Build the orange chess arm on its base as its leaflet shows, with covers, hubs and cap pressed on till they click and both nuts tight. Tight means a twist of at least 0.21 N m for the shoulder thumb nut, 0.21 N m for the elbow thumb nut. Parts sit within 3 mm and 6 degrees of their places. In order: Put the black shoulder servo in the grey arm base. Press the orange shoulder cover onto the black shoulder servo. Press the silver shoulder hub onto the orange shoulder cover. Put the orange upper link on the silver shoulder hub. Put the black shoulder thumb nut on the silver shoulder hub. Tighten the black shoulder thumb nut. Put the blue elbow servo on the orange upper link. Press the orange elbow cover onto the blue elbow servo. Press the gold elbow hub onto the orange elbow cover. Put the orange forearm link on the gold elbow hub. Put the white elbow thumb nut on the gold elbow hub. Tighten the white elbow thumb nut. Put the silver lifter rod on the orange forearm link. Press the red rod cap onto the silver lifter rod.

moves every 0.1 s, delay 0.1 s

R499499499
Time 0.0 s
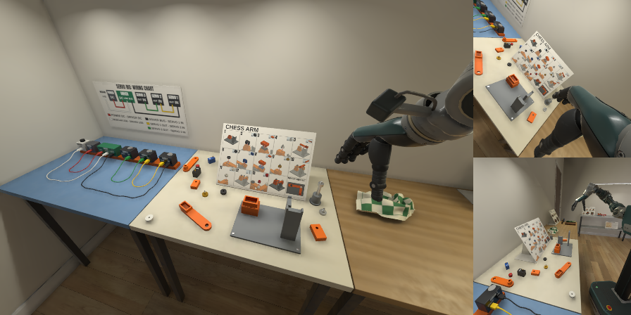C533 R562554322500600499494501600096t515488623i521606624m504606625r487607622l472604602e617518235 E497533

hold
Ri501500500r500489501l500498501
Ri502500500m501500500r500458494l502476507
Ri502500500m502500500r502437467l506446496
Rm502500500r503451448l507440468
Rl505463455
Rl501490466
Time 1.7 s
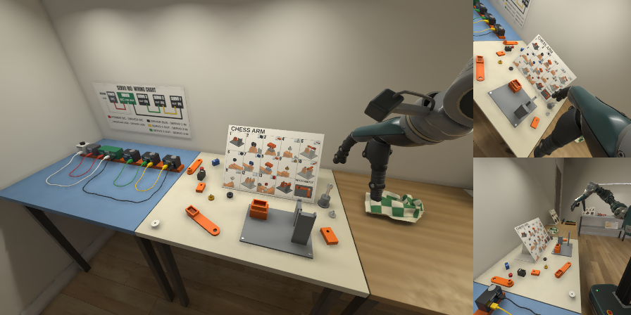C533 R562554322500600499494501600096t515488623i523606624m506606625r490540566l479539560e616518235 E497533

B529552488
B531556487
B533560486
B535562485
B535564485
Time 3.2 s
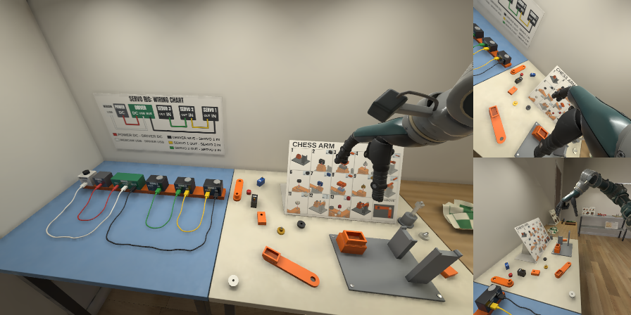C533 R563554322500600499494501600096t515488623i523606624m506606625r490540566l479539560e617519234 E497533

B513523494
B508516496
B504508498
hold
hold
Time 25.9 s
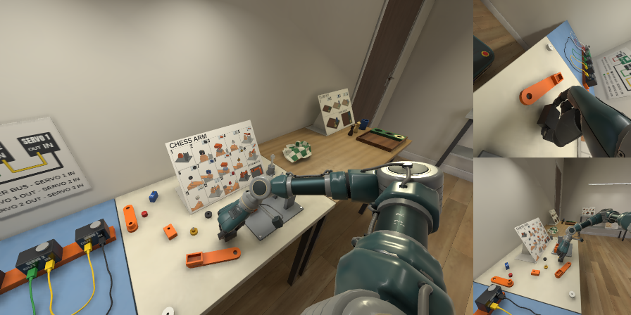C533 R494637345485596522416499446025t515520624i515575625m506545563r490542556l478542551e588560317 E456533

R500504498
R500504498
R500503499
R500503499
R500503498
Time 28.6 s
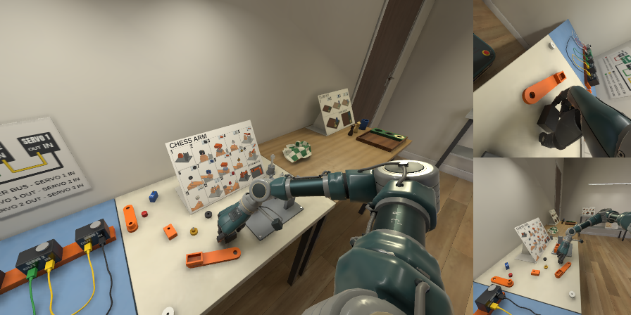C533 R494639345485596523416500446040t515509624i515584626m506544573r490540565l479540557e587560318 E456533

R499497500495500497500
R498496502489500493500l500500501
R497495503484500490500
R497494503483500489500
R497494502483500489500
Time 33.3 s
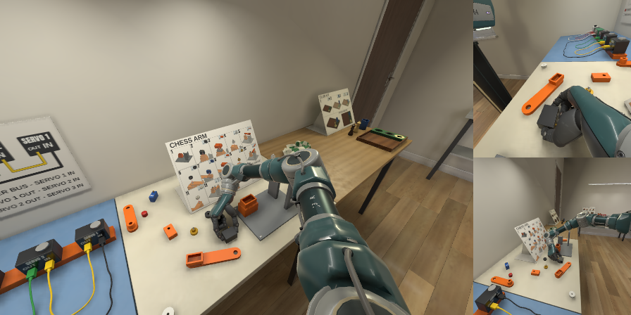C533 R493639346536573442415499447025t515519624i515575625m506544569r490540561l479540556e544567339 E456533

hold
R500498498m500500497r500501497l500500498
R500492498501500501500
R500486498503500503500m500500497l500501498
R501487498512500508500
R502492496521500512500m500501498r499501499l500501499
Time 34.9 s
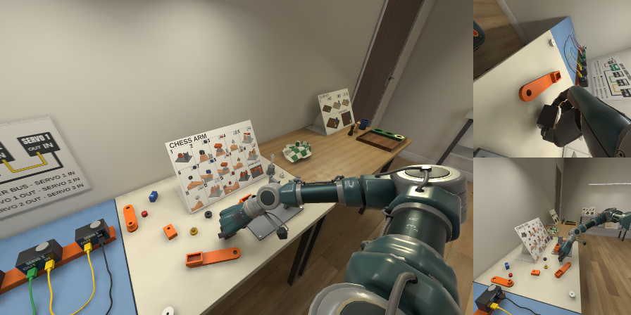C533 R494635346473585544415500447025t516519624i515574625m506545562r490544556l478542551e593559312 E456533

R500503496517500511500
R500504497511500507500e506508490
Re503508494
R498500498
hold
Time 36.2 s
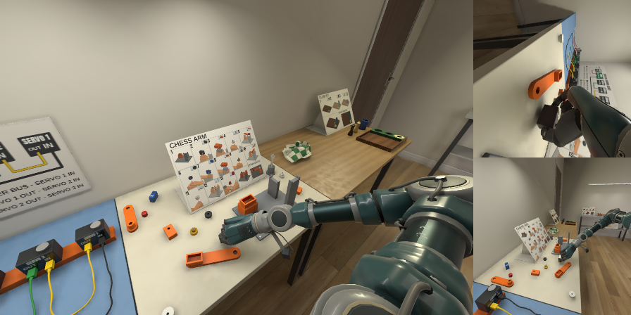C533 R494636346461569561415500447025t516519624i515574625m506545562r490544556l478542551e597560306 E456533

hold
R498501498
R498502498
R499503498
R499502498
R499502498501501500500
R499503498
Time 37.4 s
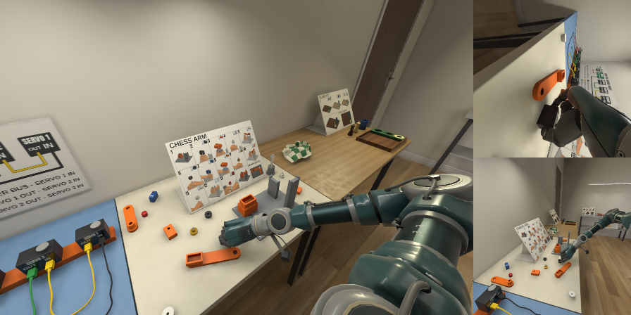C533 R494638346462568562415500447025t516519624i515574625m506545562r490544556l478542551e597560307 E456533

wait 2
Rt502519496i502483496
Rt501508499i501492499
Rt500499500i500501500
hold
Rt500499500i500501500
Rt500498500i500502500
Rt500496500i500504500
Rt500494500i500506500m500499505r500498503l501498504
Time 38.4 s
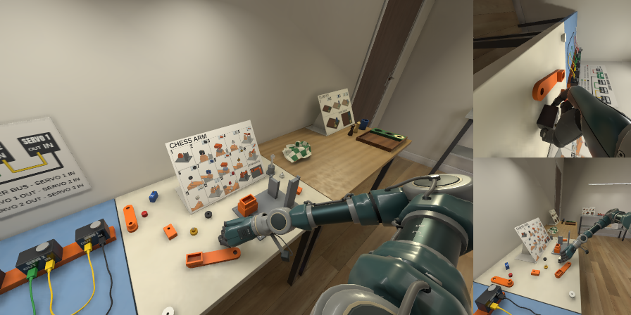C533 R494638346462568562415500447029t516517625i515577625m506545562r490544556l478542551e597560307 E456533

Ri500504500m500499506r500499503l500499503
Rt499498500m500500506r500498506l501498506
Rm500500506r500499503l500499503
Rm500500506l500500503
Rr500500502l500500502
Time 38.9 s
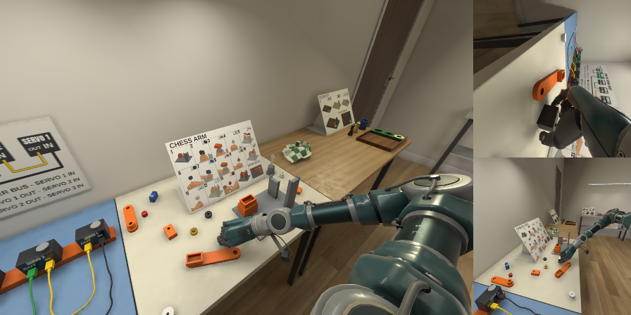C533 R494638346462568562415500447036t515511624i515582625m506544571r490541561l478539556e597560307 E456533

Rl501499502
Rr500500502l501500502
Rr500500502
Rr500500502l500500501
hold
Rr500499501
Rt500499500i499501500
R499493498t500494500i499506500
R498484498i500506500
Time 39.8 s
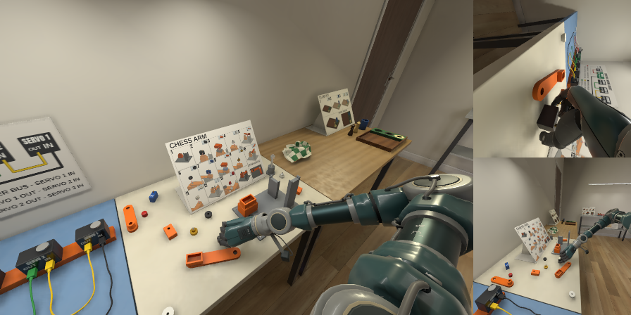C533 R494638346462568562415500447037t515511625i515582625m506544574r490540566l478539560e597560307 E456533

R498479498495504502500
R498479498489509504500
R498483499487512505500
R497490499487513505500
R497494499487513505500
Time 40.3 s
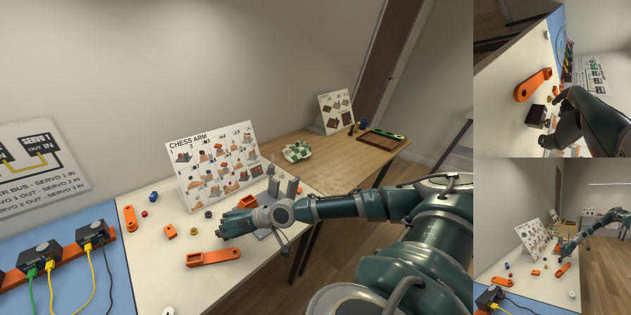C533 R494630346465574557410490457045t515506625i515588625m506544574r490540566l478539560e598557304 E456533

R497495499487513505500
R497495498488512503500
R496496498490512502500e504513494
R496497498491512502500
R496494500491514502500e508526488
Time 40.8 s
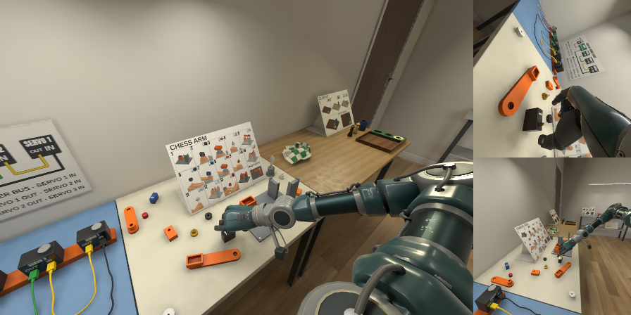C533 R494630345470584546405477479045t515506625i515588625m506544574r490540566l478539560e598554306 E456533

R497492500491514502500e504510494
R498496499487517502500e502513495
R498494501482524503500
R498492501480529502500e499512501
R498492502480531500500e494502510
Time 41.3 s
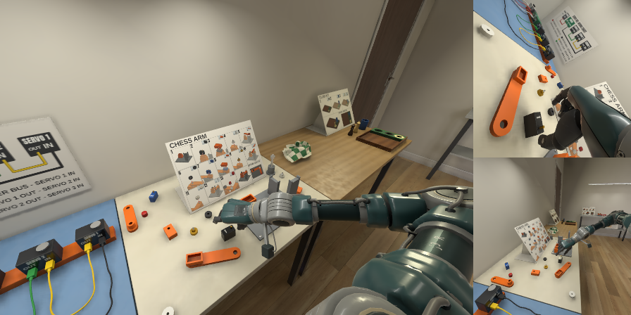C533 R493626346479592534405472515045t515506625i515588625m506544574r490540566l478539560e600564301 E456533

R497492502481531499500e488494518
R497492502482532498500
R498493501485530496500
R498494501487526495500
R498495500490520496500
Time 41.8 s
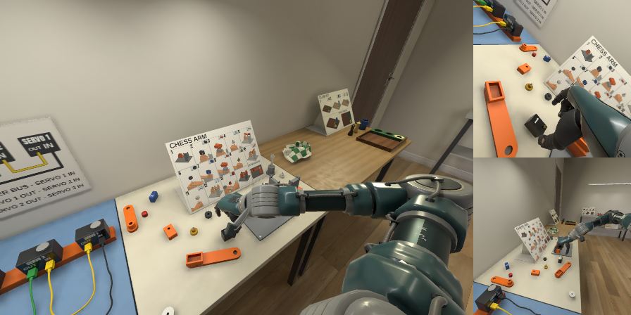C533 R493622346495600508433491574045t515506625i515588625m506544574r490540566l478539560e592561313 E456533

R499496500493515496500
R500498500497508497500
R500499499499503499500
hold
hold
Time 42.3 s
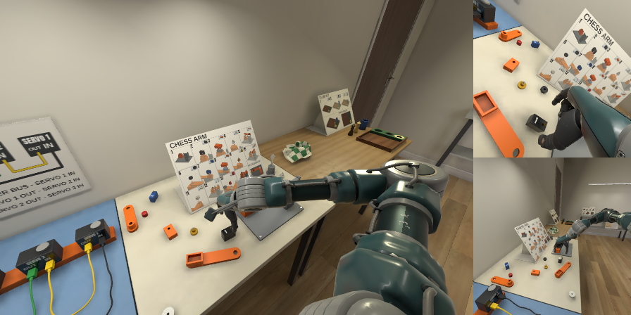C533 R493621346500600499447501585045t515506625i515588625m506544574r490540566l478539560e588560317 E456533

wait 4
R500500499
hold
R500500499
hold
hold
hold
Rt500497500i501504500m500500508
Rt500491500i504510500m499506527
Rt500486499i506515499m499532545
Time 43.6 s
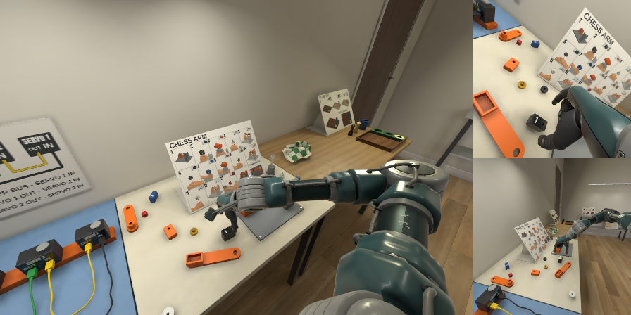C533 R493622346500600499447501585051t515502625i517593625m505543586r490540566l478539560e588560317 E456533

Rt500486499i506510500m501554540
Ri502507499m502549521
Ri502503500m500532504
Rm500514500
hold
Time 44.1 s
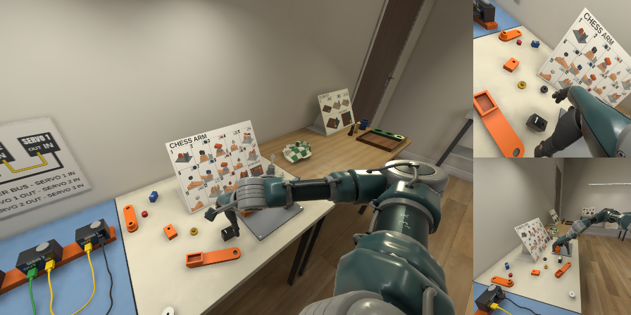C533 R493622346500600499447501585096t515488623i523605624m506604626r490540566l478539560e588560317 E456533

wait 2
Rm500501499
hold
Rt500502501i500498501m500500499
R500504498t500512501i500489501m500494500
R501511498t500517501i500484501m500488500
R501515498m500487500
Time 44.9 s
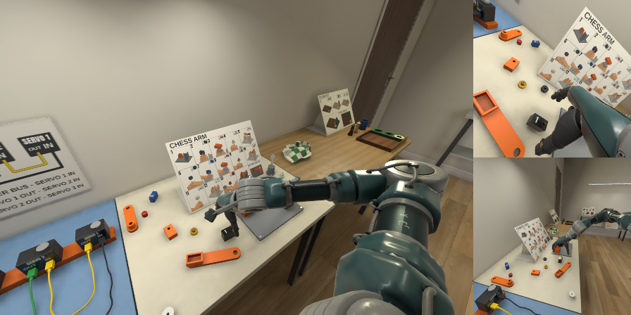C533 R493623346500600499447501585089t515496624i523598626m506602625r490540566l478539560e588560317 E456533

R500515499t500511500i501490500m500487500
R500511498t500512500i501488500m500487500
Rt500506500i500489500m500488500
Rt500504500i500495500m500495500
Rt500503500i500498500m500495500
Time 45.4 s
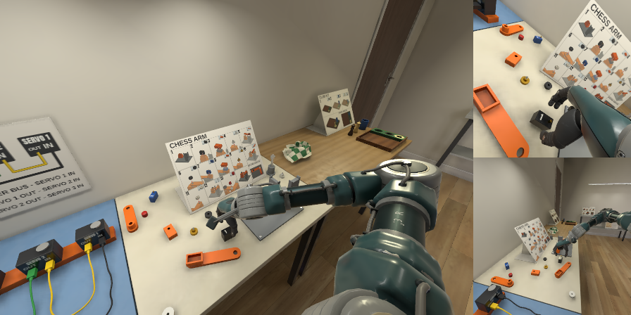C533 R494628346500600499447501585052t515513624i524579625m506581625r490540566l478539560e587560318 E456533

Ri500498500m500499500
Rt501510499i499494499m500496499r500500498l501501498
Rt500502500i500499500m500499500r500500501l501500500
Rt500498500i500502500r500500501
Rl500500501
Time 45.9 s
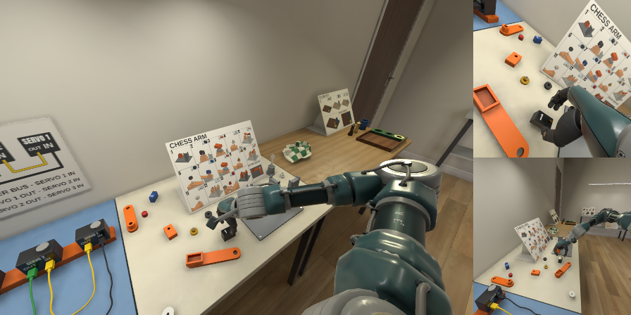C533 R494628346500600499447501585043t515519624i523576625m506578625r490540566l479539559e587560318 E456533

hold
hold
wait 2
R500505499t500504500i500497500m500497500
R500510499t500505500i500495500m500495500
R500514499t500505500
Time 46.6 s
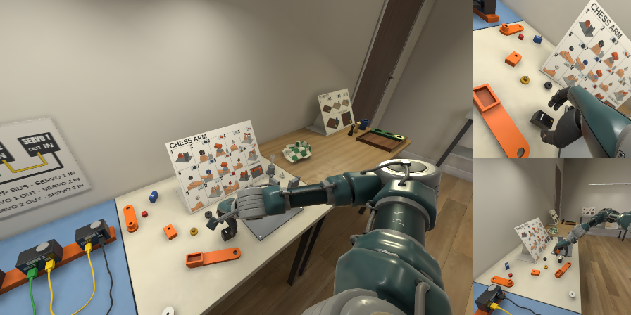C533 R494630346500600499447501585044t515517624i524576625m506577625r490540566l479539560e587560318 E456533

R500513499501501500500t500504500i500496500m500496500
R500510498t500503500i500496500m500496500
R499506498t500503500i500496500m500496500
R500503499t500503500i500496500m500496500
Rt500504500i500496500m500496500
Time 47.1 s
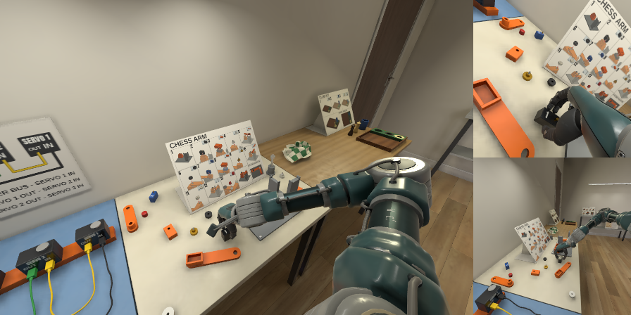C533 R493635346500600500448500586032t515523624i524570625m506570625r490540566l479539560e585559320 E456533

Rt500504500i500496500m500496500
Rt500504500i500496500m500496500
Rt500504500i500496500m500496500
Rt500501500i500496500m500496500
Rt500504499i500499499m500499499
Rt501513496i499495498m500495497r500500498l500500498
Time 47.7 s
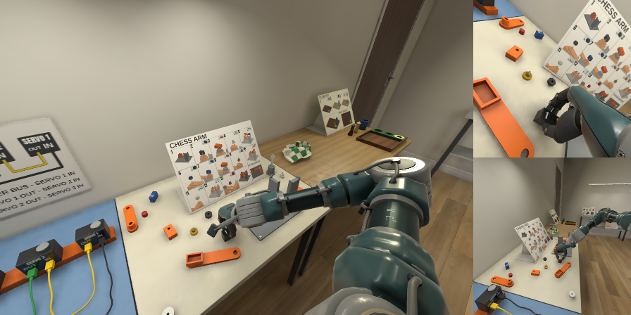C533 R494635346500600500448500586022t515527625i524564626m506564625r490540566l479539560e585559320 E456533

Rt502522493i499492497m499492496r500500497
Rt502522493i498490497m499491496r500500497l501500497
R500498498i498489497m499490496r500500497
R500492499r500500497l501501497
R500483500r500500497
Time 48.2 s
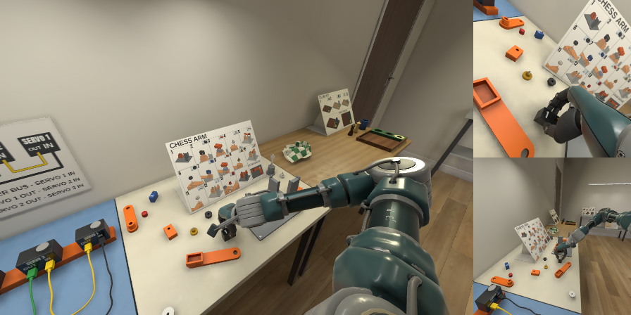C533 R494635346500600500448500586020t515529624i523564625m506564624r490540562l479539556e585559319 E456533

R503470504498499500500r500500497l500500498
R507461511497498499500m500491497r500501497l500500498
R514459523495498499500
R520464534494498500500r500501498l500501498
R526473543494498500500
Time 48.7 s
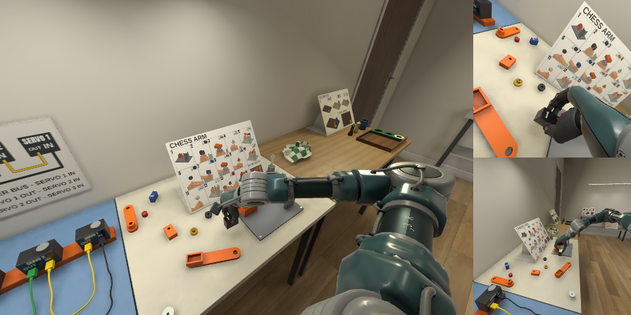C533 R498618353501600494446505584020t515529624i523564625m506564625r490541558l479540553e591560314 E456533

R528483546494497500500
R527492542494497500500t501521493r499501499l500501499
R522499535495498500500
R514506521
R506511508499499499500m500490496r500502499
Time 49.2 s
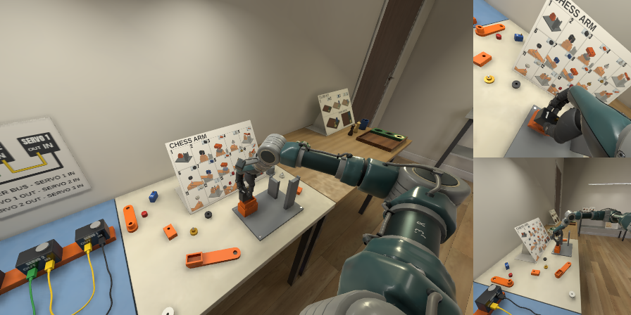C533 R511613374501599483442514581020t515529624i523564625m506564625r490542556l478542551e591560313 E456533

R501509500
hold
hold
R500499498
hold
hold
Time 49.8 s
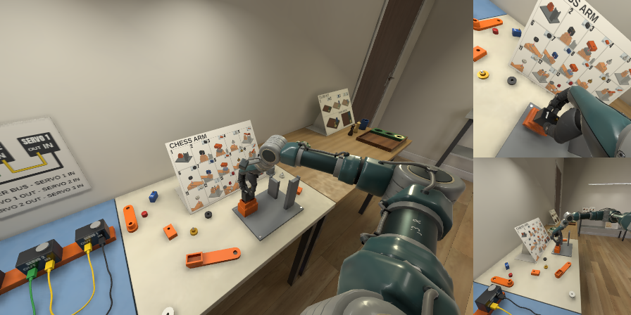C533 R511616375502599483442515580020t515529624i523564625m506564625r490543556l478542551e591560314 E456533

hold
R500501497500500502500
R500502496
R500503497500500502500
R500504498
R500503499
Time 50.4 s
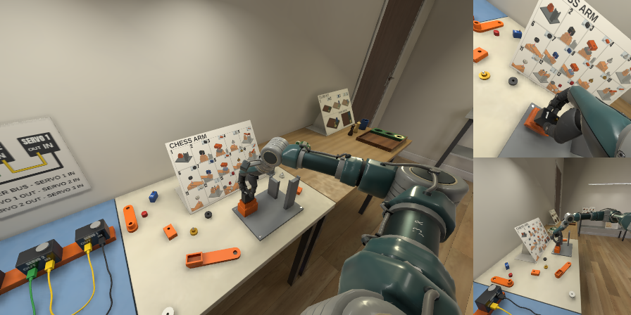C533 R511617374499599483442513580020t515529624i523564625m506564625r490543556l478542551e591560313 E456533

R500501500
R501500501
R501500502
R501500502
R500500502
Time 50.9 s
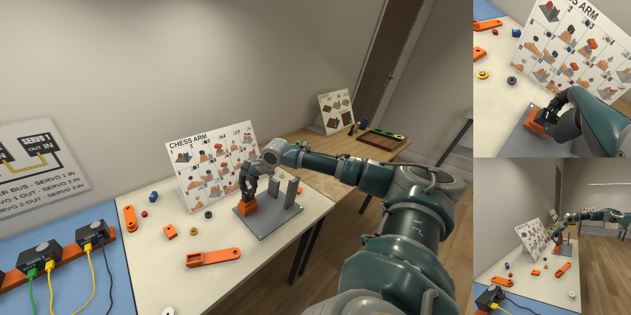C533 R512618376499598483442513580020t515529624i523564625m506564625r490543556l478542551e591560313 E456533

R500500500501499500500
R500501498502499500500
R500503496505500501500
R500504494508500501500e507506490
R500503493508500501500e509507489
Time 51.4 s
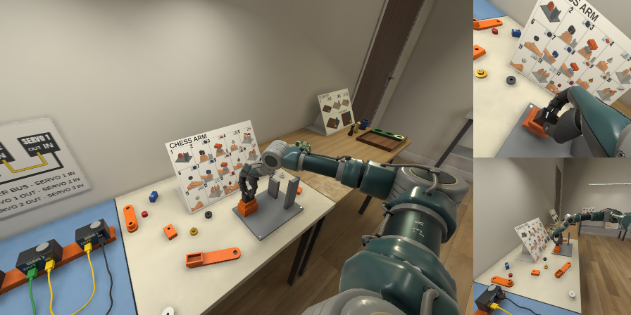C533 R512619375499599487441509580020t515529624i523564625m506564625r490543556l478542551e592560313 E456533

R500503495506500501500
R500504496504500501500
R500505497
R500505497502500501500
R500505497
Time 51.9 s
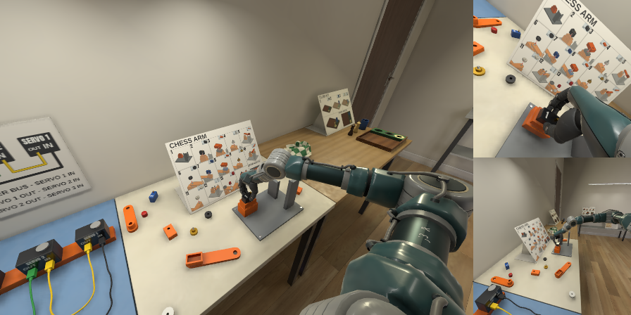C533 R512622374497600496441502581020t515529624i523564625m506564625r490543556l478542551e594562309 E456533

R500503497502500500500
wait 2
Rt501520494i499490497m500491497
Rt500510498i500495499m500496499
Rt500499500i500501500m499500500
Rm500501500
Rt500499500i500501500m500502500
Rt500498500i500502500m500502500
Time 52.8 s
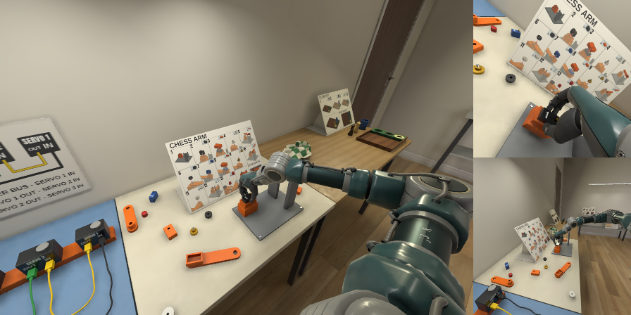C533 R512623374497600498441500581023t515527624i523566625m506565625r490543556l478542551e595562309 E456533

Rt500497500i500503500m500503500
Rt500491500i500509500m500511500r500499502l500500502
Rt500487500i500514500m500518500r500498506l500499504
Rt500484500i500517500m500522500r500498504l501497504
Rt500483500i500517500m500517500r500497504l501498505
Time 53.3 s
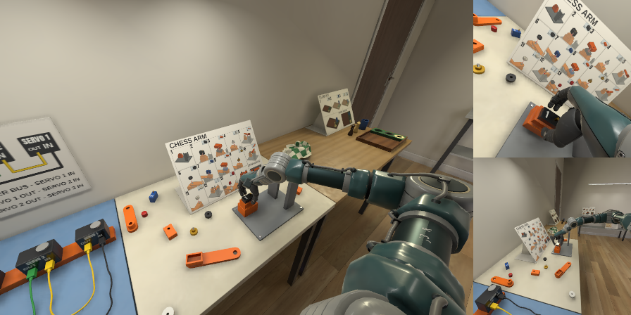C533 R512623374497600498441500581054t515514624i523581626m506584625r490541560l478540555e595562309 E456533

Rt500486500i500513500m500511501r500498504l500500503
Rl500500503
hold
Rr500500502
Rr500501501l501500501
Rr500501501
Rr500501501
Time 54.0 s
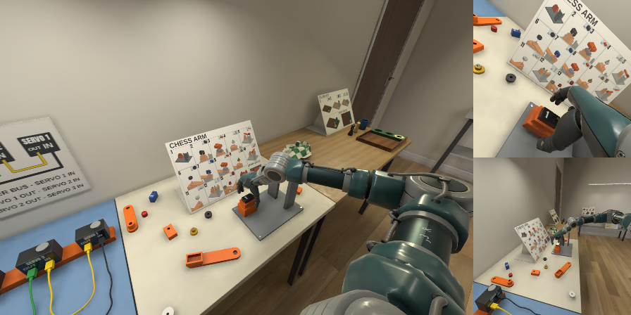C533 R512623374497600498441500581080t515499624i523594626m506594626r490540565l479539559e595562309 E456533

R500498499
R500492499
R500484499
R505474505500499500500
R514466515501497500500
R526471527501495500500
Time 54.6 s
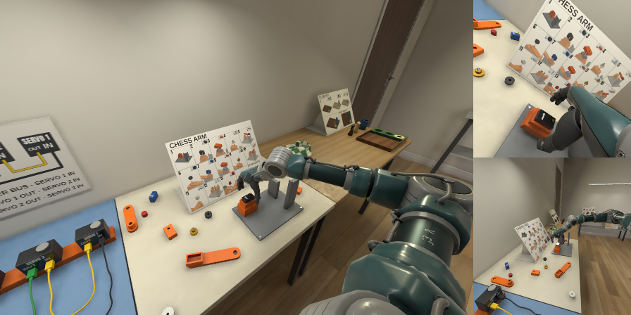C533 R513617375497600498441500580080t515499624i523594626m506594626r490540566l479539560e595562308 E456533

R536484538500493499500
R542494545500493499500
R544497547501493499500
R548497541502493499500
R552497533501493499500
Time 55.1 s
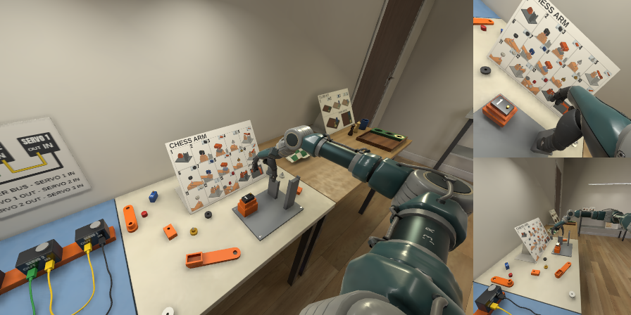C533 R533609397497600498431500572080t515499624i523594626m506594626r490540566l479539560e593560312 E456533

R558497521501493499500e494501506
R561498509501493499500e499504500
R557511499501493499500e502505497
R547530496501493499500
R530544496501493499500
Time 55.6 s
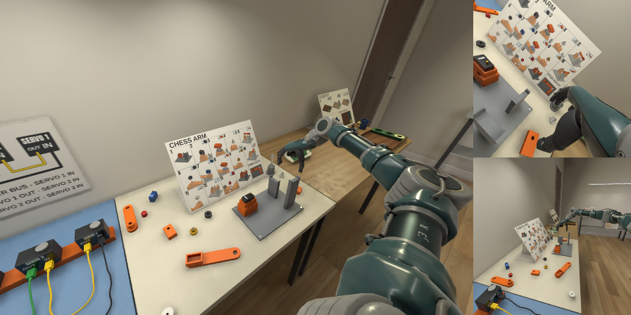C533 R560610405498600499423499564080t515499624i523594626m506594626r490540566l479539560e592561312 E456533

R513550497501494499500
R503543498501496499500
R501530498
R500515498
R499505497
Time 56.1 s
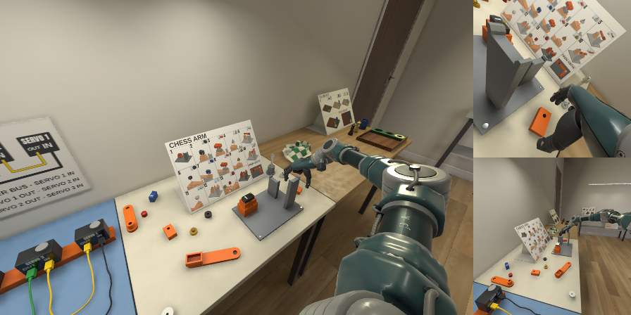C533 R568633405499600500418499557080t515499624i523594626m506594626r490540566l479539560e588560316 E456533

hold
hold
hold
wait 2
R499497497
R498497496
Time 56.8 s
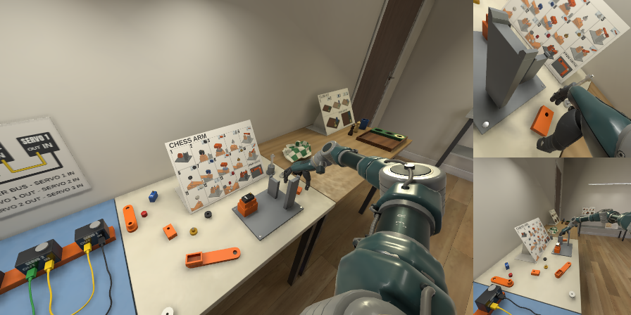C533 R568633405499600500418499557080t515499624i523594626m506594626r490540566l479539560e588560316 E456533

hold
R499498497
hold
hold
R499503497t500505500i500496500m500496500
R500508497500501499500
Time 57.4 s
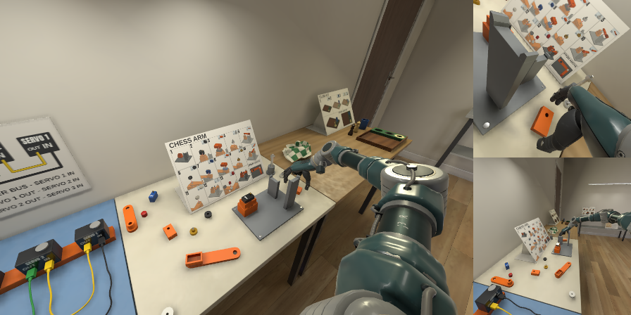C533 R568634405499600500418499557078t515500624i523593626m506594626r490540566l479539560e589561316 E456533

R500512497t500505500i500496500m500496500
R499511497500500500500t500505500i500496500m500495500
R499508497t500505500i500496500
R499504497t500505500i500496500m500495500
Rt500504500i500496500m500495500
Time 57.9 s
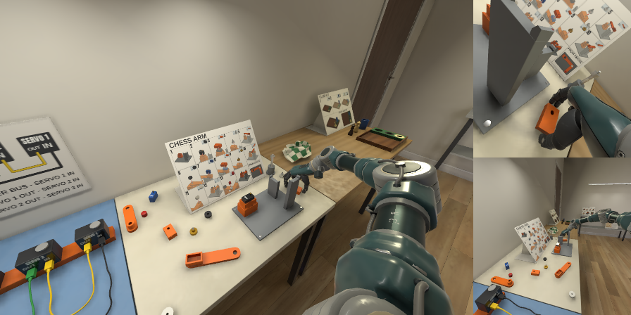C533 R568639405499600500418499557064t515508624i523586626m506587626r490540566l479539560e587560317 E456533

R500499497t500504500i501496500m500495500
Rt500504500i501496500m500495500
Rt500504500i500495500m500494500
Rt500499500i500495500m500499500
Rt500504500i500499500m500498499
Rt501514498i499496499m500494498r500500498l500500498
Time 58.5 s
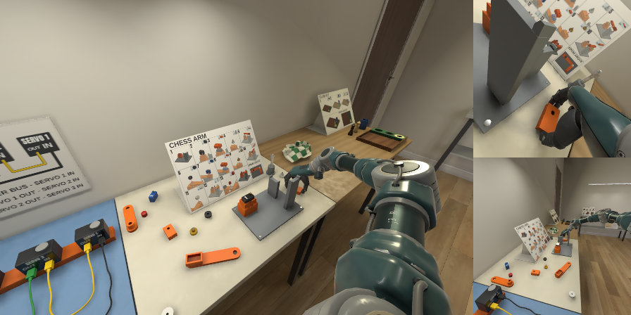C533 R568639405499600500418499557054t515511624i524580626m506580626r490540566l479539560e587560318 E456533

Rt502524497i499492499m500490498r500500497
Rt501524496i499489498m500489497r500500497l500500497
Rt501524496i499487499m500487497r500500497
R499497497r500500497l501500498
R499489497r500500497l501501498
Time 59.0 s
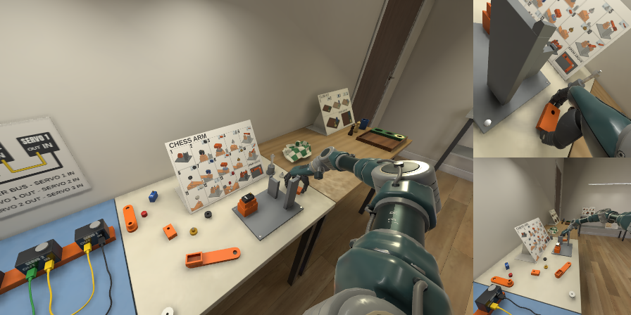C533 R568639405499600500418499557051t515513624i524580625m506580625r490540562l479539556e587560318 E456533

R498478497500502500500r500500497l501501498
R498462497500511501500i499488498l500500498
R497451497500521502500r500501497l500500498e523500475
R489449498501528502500
R479455500501531502500
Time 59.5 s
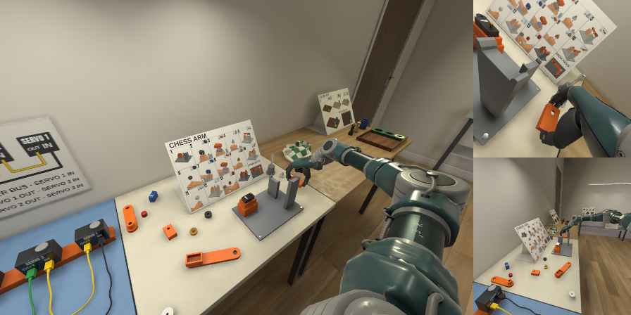C533 R567623404498600500431498573051t515513624i524580625m506580625r491541558l479540553e596561307 E456533

R469464501500532502500r499501499l500501499
R462476501500531502500
R456485500500530503500
R454489493500530503500r500501499l500501499
R455491484499531503500
